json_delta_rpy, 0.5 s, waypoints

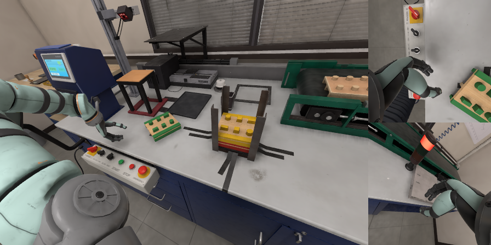R 490 -477 283, 0 0 -100, 97 -26 0, 27, tips 12 20 104, 20 59 106, 6 59 106. L 270 634 93, 71 -34 -62, 56 -26 79, 42, tips 13 -12 104, 20 -66 105, 6 -67 105. Base. Head 44 31. Camera 169 63 500, 49 60 -64, 68 -72 -15

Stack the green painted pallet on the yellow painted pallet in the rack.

{"right": {"position": {"x": -0.2, "y": 0.1, "z": 0.2}, "thumb": {"thumb_x": 0.2, "thumb_y": -0.3, "thumb_z": 0.0}, "index": {"index_x": -0.1, "index_y": -0.5, "index_z": 0.0}, "middle": {"middle_x": 0.0, "middle_y": -0.5, "middle_z": 0.0}}, "left": {"position": {"x": 107.6, "y": 10.0, "z": -14.5}, "rotation": {"roll": 0.2, "pitch": 0.0, "yaw": -2.6}, "grip": 0.53, "thumb": {"thumb_x": 0.0, "thumb_y": 0.2, "thumb_z": 0.0}, "index": {"index_x": -0.3, "index_y": -0.6, "index_z": -0.1}, "middle": {"middle_x": 0.0, "middle_y": -0.1, "middle_z": 0.0}}}
